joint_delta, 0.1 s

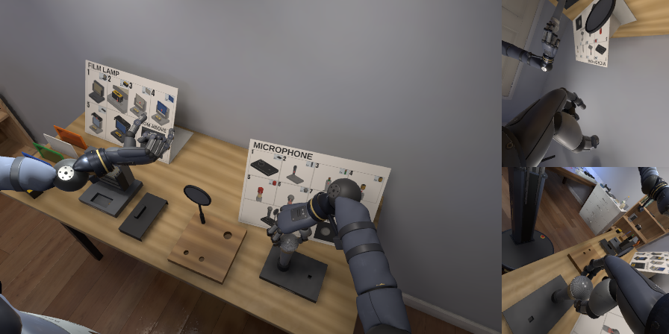R joints 55 39 -59 77 99 -87 -85, 516 -189 998, 0 -1 -100, -42 91 -1, 44, tips 14 17 124, 24 76 125, 6 75 125, -10 40 63, -21 39 57. L joints 63 72 -87 127 -51 -27 4, 559 200 1221, 95 0 31, -12 92 36, 39, tips 16 -10 124, 15 -84 125, 6 -43 74, -10 -40 66, -22 -40 59. Torso joints 843. Camera 136 -241 1776, 57 25 -78, 41 -91 1

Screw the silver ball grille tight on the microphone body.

R449576518618459669749485t503524495i499488498m500488497r500500498l501500498 L500501500500500500500499t500500500i500500500m500500500r500500500l500500500
